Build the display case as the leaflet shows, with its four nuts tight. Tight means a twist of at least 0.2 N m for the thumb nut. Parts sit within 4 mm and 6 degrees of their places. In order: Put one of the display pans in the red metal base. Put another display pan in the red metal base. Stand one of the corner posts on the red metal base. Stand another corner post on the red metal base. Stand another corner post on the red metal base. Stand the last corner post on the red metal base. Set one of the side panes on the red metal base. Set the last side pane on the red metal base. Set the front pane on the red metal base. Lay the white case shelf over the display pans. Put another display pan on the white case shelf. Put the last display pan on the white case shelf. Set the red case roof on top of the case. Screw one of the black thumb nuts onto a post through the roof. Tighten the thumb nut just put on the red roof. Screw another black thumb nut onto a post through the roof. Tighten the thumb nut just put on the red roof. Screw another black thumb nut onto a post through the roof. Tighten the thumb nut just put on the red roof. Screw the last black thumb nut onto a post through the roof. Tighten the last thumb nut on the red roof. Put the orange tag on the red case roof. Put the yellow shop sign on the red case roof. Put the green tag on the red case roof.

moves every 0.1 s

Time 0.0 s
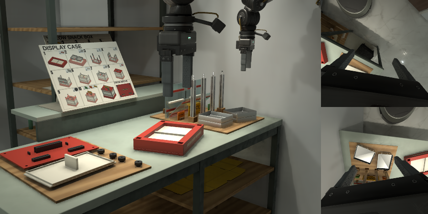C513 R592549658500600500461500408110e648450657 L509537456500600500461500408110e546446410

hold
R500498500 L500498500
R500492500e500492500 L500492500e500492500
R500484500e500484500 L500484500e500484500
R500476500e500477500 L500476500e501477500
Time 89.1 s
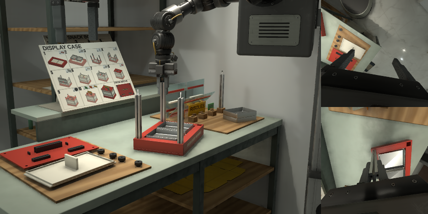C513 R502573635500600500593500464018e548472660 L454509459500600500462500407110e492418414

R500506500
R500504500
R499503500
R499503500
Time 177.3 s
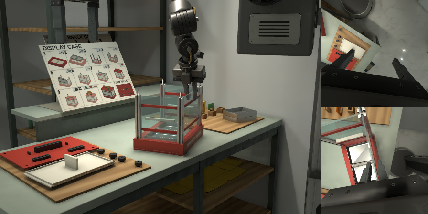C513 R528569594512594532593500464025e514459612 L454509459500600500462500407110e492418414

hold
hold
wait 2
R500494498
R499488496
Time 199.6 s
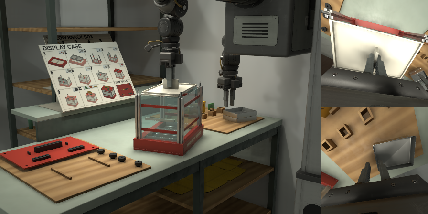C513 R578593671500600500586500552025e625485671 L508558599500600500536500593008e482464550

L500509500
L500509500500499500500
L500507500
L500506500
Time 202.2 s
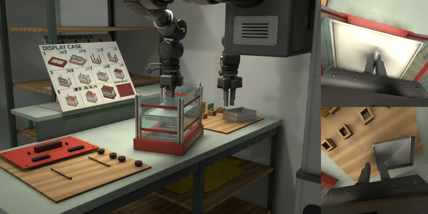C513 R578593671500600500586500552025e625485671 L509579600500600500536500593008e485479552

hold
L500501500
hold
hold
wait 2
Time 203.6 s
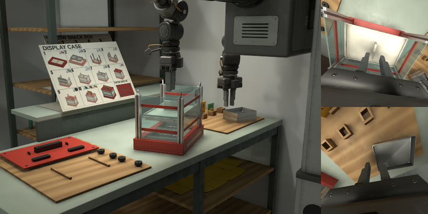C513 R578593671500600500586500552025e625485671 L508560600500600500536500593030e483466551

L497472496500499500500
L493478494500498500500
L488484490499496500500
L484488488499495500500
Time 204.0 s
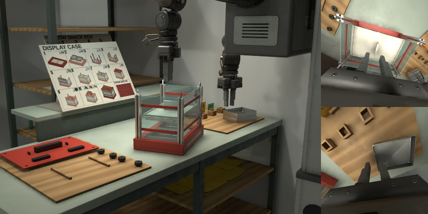C513 R578593671500600500586500552025e625485671 L505552597500600500532500595030e480459547

L478493484500492500500
L474497480500490500500
L467498477500489500500
L462498474500488499500
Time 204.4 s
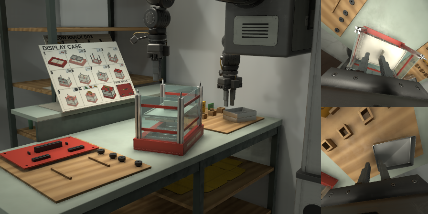C513 R578593671500600500586500552025e625485671 L494550589500600500519500598030e472458539

L460498472500487499500e473496467
L459498470500486500504
L459497471500486500500
L458497471500486500500
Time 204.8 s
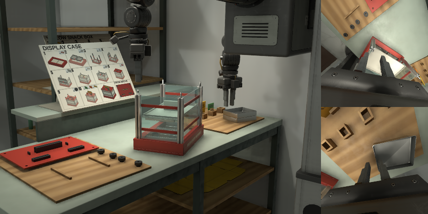C513 R578593671500600500586500552025e625485671 L478549578501600501500499600034e461457526

L459498471499486500497
L460500470499486500500
L461502470500486500500
L462504470500486501500
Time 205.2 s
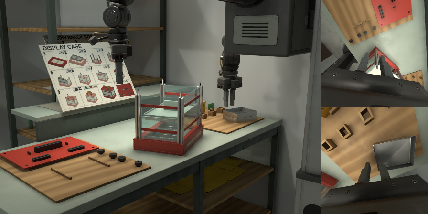C513 R578593671500600500586500552025e625485671 L462549566501600500481500598031e454458512

L461505471500486501500e488502470
L461506472500486500503e490502472
L461506473500486500500
L462507473500486500503
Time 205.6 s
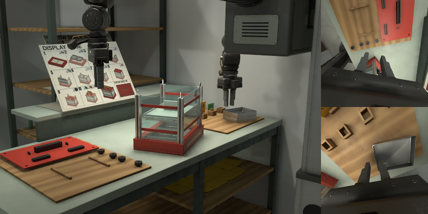C513 R578593671500600500586500552025e625484671 L446552556500600500462500593035e449459500

L462507472500486500500
L462508471500486500500
L462507471500487501500
L461506471500487501500
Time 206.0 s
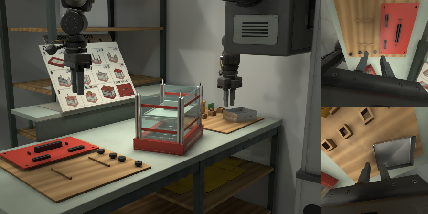C513 R578593671500600500586500552025e625484671 L431555544500600500446500584035e447462491

L461507473500486500505
L460509474500486500503
L460509474500486500500e499506494
L461507472500486501500
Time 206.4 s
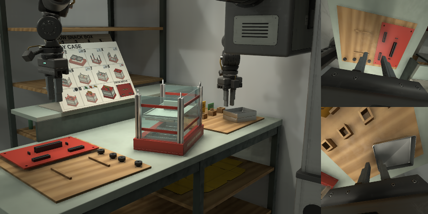C513 R578593671500600500586500552025e625484671 L415558534501600500431500572038e446465486

L463506474500487501500
L466506476500489501500
L470506479500490500500
L475505481499491500500
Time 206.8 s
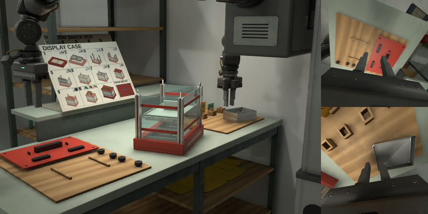C513 R578593671500600500586500552025e626485671 L402560524501600501420500560038e446469486

L479504484499492500500
L483503487500494501506
L488502490500496501500
L491501492500497501500
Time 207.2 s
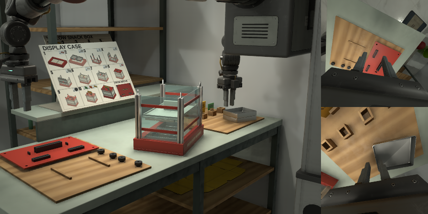C513 R578593671500600500586500552025e625485671 L396562519500600500416500554044e446472488

L495500496500498500497
L498500498
hold
hold
hold
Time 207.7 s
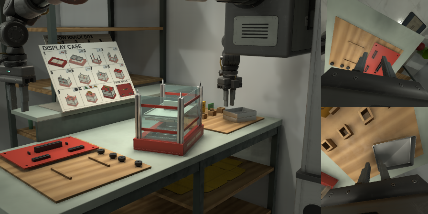C513 R578593671500600500586500552025e625485671 L395562519500600500415500553040e446472489

hold
R502504499 L500500500
R503508498500501500500
R504512498500502500500
R504512499
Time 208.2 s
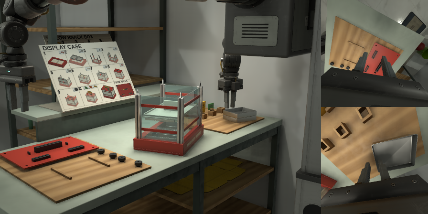C513 R579595671500600500586500551025e626486671 L395562519500600500415500553040e446472489

R503512500500501500500
R501511500
R500511500
R500510500
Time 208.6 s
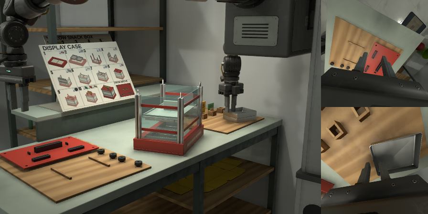C513 R579600671500600500587500550025e625489671 L395562519500600500415500553040e446472489

R500509500
R500508500
R500505499
hold
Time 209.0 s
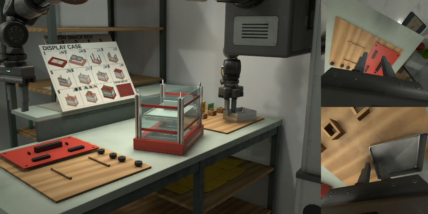C513 R579603671500600500587500550025e624491670 L395562519500600500415500553040e446472489

hold
R500500500500500500475
hold
hold
hold
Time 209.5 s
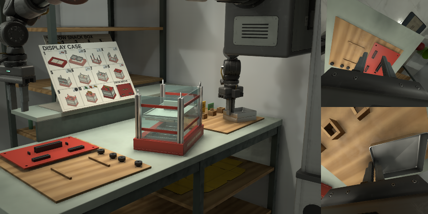C513 R579603671500600500587500550003e624491670 L395562519500600500415500553040e446472489

hold
hold
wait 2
R500494500
R500488500
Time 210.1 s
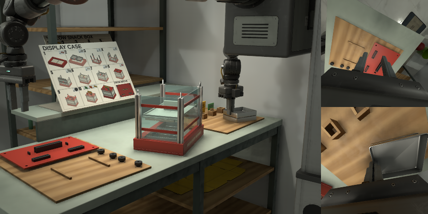C513 R579602671500600500587500550002e624491670 L395562519500600500415500553040e446472489

R499483499
R498482497500501500500
R493482494500502500500
R489484491500503500500
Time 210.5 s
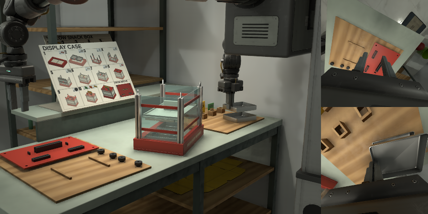C513 R578595669500600500588500548002e626487671 L395562519500600500415500553040e446472489

R483484486500504500500
R479483482500505499500e482492501
R476479477500507499500e478490501
R476475475500509500500e479488501
